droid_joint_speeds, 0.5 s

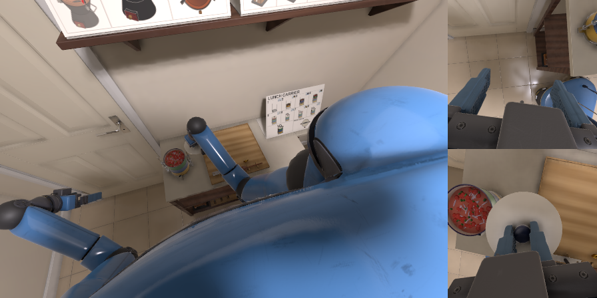R joints -13 10 107 -1 -98 3, 543 -115 241, 32 5 -95, 17 -99 0, 25. L joints 33 13 109 23 -108 -52, 502 394 278, 37 -20 -91, -48 -88 0, 94. Torso joints 806. Base. Camera 89 -33 935, 43 -24 -87, -49 -87 0

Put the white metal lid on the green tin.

[-0.39, 0.29, -0.43, -0.05, 0.14, 0.15, 1.00, 0.00, 0.00, 0.00, 0.00, 0.00, 0.00, 0.00, 0.000, 0.000, 0.000, 0.000]
